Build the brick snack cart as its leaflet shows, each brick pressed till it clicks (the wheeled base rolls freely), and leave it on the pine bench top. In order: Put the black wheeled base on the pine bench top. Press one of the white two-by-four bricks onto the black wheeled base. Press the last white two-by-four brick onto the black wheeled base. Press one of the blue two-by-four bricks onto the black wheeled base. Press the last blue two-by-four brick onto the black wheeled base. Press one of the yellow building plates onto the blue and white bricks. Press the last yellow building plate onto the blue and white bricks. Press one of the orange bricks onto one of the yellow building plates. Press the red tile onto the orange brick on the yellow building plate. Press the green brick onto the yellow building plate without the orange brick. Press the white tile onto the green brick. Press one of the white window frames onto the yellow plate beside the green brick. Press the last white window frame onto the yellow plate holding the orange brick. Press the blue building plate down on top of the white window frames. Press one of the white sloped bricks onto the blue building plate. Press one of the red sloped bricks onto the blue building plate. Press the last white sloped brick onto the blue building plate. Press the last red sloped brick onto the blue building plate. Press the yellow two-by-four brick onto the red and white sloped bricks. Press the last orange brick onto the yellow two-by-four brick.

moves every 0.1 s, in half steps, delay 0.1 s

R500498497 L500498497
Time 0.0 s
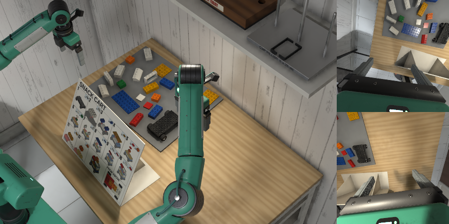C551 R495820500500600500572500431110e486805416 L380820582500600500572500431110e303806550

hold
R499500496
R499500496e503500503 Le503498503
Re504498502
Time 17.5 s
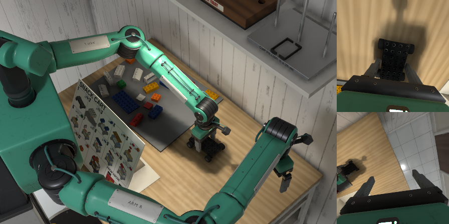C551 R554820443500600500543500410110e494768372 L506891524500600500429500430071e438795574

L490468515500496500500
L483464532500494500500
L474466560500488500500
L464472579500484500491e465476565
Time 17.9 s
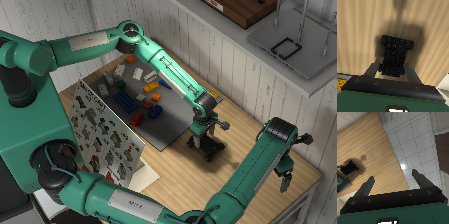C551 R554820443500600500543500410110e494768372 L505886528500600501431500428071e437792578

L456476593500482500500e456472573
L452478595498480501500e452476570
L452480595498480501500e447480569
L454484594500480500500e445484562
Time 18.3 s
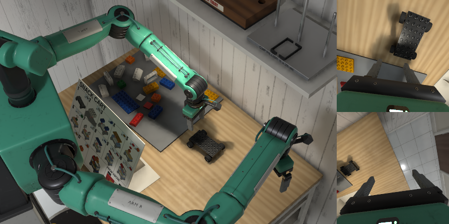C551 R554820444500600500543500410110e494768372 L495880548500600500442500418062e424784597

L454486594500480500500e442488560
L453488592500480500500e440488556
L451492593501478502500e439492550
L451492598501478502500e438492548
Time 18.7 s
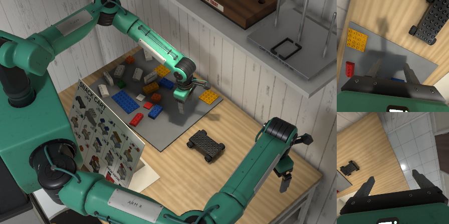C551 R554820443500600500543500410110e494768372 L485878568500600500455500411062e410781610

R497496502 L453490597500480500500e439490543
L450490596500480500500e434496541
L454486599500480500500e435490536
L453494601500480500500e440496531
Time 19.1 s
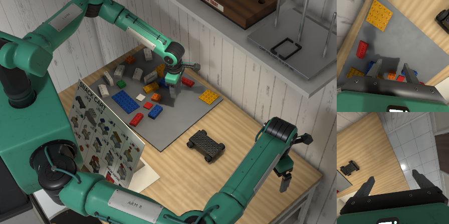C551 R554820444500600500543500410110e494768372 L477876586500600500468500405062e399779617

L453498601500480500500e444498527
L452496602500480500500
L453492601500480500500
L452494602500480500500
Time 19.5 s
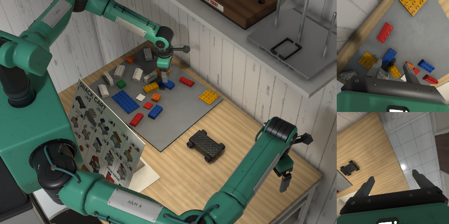C551 R554820444500600500543500410110e494768372 L466875611500600500484500401062e381778625

L453496597500480500500e455502514
L456498593501478502500e466500509
L457500595501478502500e467502507
L456500598502480499500e472504507
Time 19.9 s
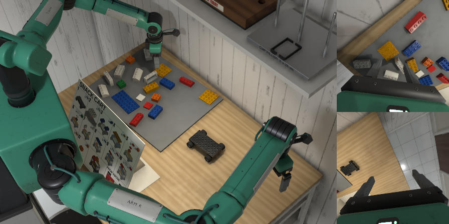C551 R554820444500600500543500410110e494769372 L456875632500600500500500400062e371779628

L453504592502480499500
L450510587500480500500
L458514576500484500500
L471520559502488499500
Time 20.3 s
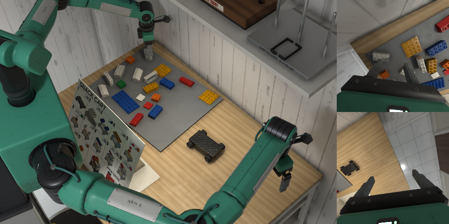C551 R554820444500600500543500410110e494768372 L447876649500600499513499401062e365780629

L485526531
L494530510
L499522498501500502500
L499512498
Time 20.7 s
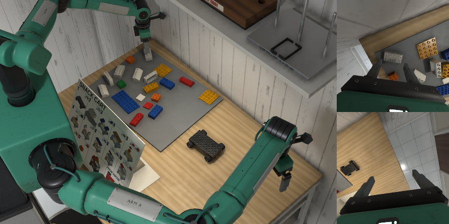C551 R554820444500600500543500410110e494768372 L443882657500600500518500402062e365783628

hold
hold
hold
hold
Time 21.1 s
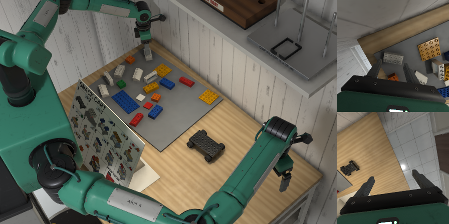C551 R554820444500600500543500410110e494768372 L443884657499600500518500402062e366784628

L498498497
L500498496e508496498
Le511498499
hold
hold
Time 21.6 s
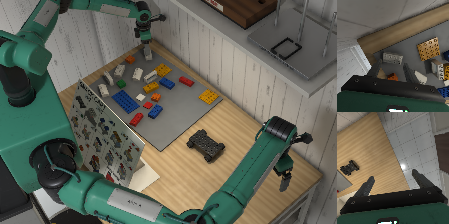C551 R554820444500600500543500410110e494768372 L443884657500600500518500402062e367784628

hold
L500508500
L503520501
L502526499
L499524498
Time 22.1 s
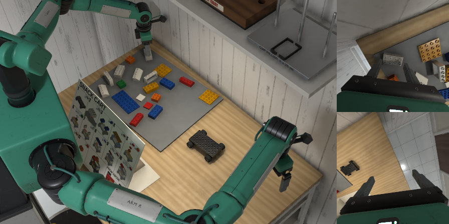C551 R554820444500600500543500410110e494768372 L444887657499600500518500402062e368786628

L499514498
L499506498
hold
L499498498
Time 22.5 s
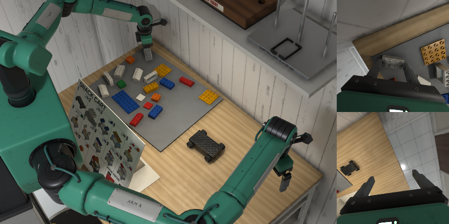C551 R554820444500600500543500410110e494768372 L444890657499600500518500402062e369787627

L499498498500498500460
L499498498500498500460
L497498499500500500490
L497498499500502500490
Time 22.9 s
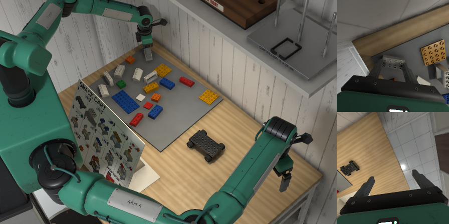C551 R554820444500600500543500410110e494768372 L444890657499600500519500402056e369787627

L497498499499500498490
hold
L499498498500500500500
hold
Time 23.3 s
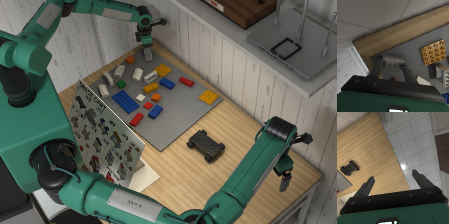C551 R554820444500600500543500410110e494768372 L444890657500600500519500402056e369787627

hold
hold
hold
L502478487500498500500
L510458472500496500500e497474502
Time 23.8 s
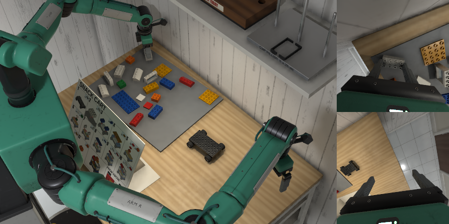C551 R554820444500600500543500410110e494768372 L444890657500600500519500402056e369787627

L523446451502494499500e501468502
L535448430500492500500e511472499
L542456415500490500500e523478496
L547468408498488501500e537486493
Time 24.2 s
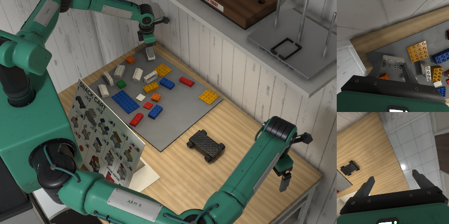C551 R554820444500600500543500410110e494768372 L450879646500600500524500403056e370780628

L547474403498488501500e543488490
L543476401500488500500e544486489
L541476397500488500500
L540478398500488500500
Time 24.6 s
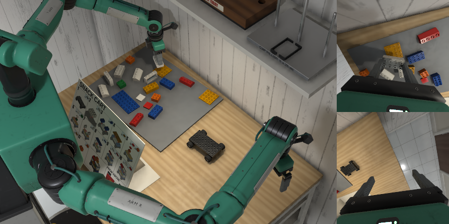C551 R554820444500600500543500410110e494768372 L459875628500600500532500405056e375777627

L543482401499488498500
L548486400499488498500e565496478
L549488399498488501500e575492470
L550486401500488500500
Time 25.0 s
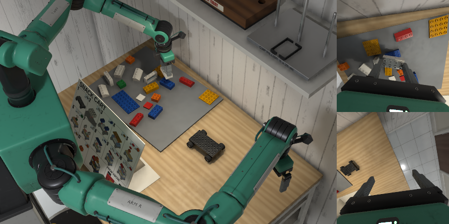C551 R554820444500600500543500410110e494768372 L469871607500600500540500408056e386776623

L546488401500488500500
L544490398499488498500
L543490401499488498500e573502458
L544490402500486500500e574498452
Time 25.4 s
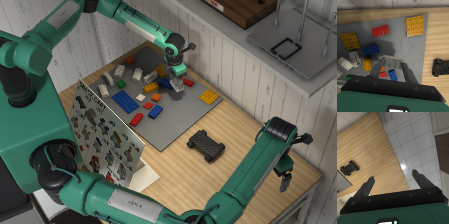C551 R554820444500600500543500410110e494768372 L481869583500600500549500413056e404775614

L543490405500486500500e572502449
L543494405499488498500e568508446
L545496404499488498500
L547496403499488498500
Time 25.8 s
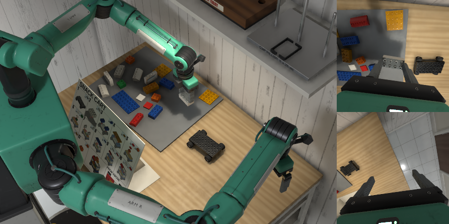C551 R554820443500600500543500410110e494768372 L490868565500600500557500418056e415775606

L544498402500488500500
L542502403500488500500e562514427
L541508402499488498500e561512420
L541512404499488498500
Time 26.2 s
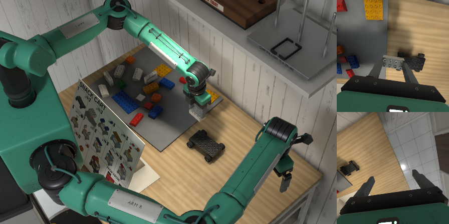C551 R554820443500600500543500410110e494769372 L502868541499600500565500424056e432778588

L535524423499490498500
L527536446499492498500
L514538476
L503538496
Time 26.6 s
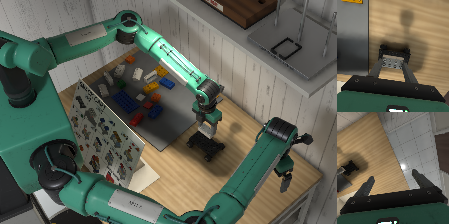C551 R554820443500600500543500410110e494768372 L509873527500600500570500428056e438783578

L498530505
L497520504
L497512504
L497508502
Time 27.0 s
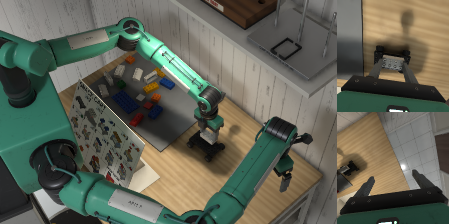C551 R554820444500600500543500410110e494768372 L510880527500600499570500429056e438789576

hold
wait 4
L497498502
hold
L497498502
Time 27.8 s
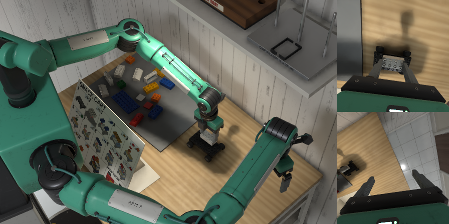C551 R554820443500600500543500410110e494768372 L510881527500600500570500429056e438789576

L497498502
hold
hold
L498500501
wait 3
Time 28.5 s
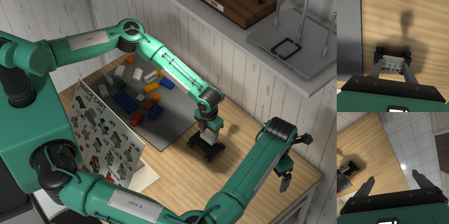C551 R554820443500600500543500410110e494768372 L510882527500600500570500429056e438789576

L497502502
L497504502
L497506502e506502490
L497504499e504502491
L497502499
